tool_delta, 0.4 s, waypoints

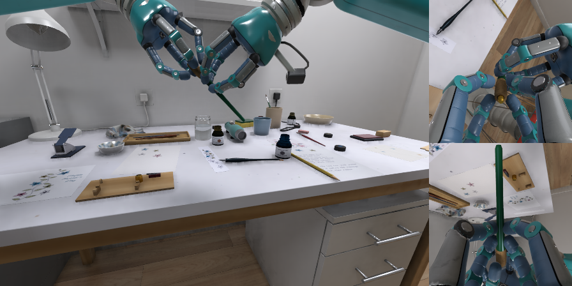R -3 -11 330, -71 68 20, -65 -52 -55, 13, tips 0 -12 122, 12 0 122, 0 14 122, -13 0 123. L -39 -39 338, 67 72 -15, 74 -64 22, 23, tips 0 19 123, 18 0 123, 0 -18 122, -18 0 123. Base. Head 6 17. Camera 941, 0 29 96, 100 0 0

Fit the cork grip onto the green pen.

R500500500500500500488t500508496i487502492m497485491r516502491 L500500493500500500507t500505500i506500500m500494501r494500500 B500500500 E500500
